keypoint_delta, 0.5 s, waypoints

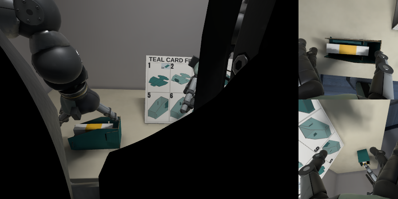R 143 230 402, -33 94 7, -20 1 -98, 102, tips 0 -60 145, 23 103 129, 0 59 146, -23 102 129. L -171 292 348, -4 91 42, 99 0 10, 126, tips 0 75 145, 23 -94 136, 0 -80 144, -23 -94 136. Base. Camera 409, 3 52 86, 100 -6 0

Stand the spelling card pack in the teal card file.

R500500500501500504499500495t500500500i500500500m500500501r500499501 L500491501495500499504500500t500501500i500499500m500501501r500500500 B500500500
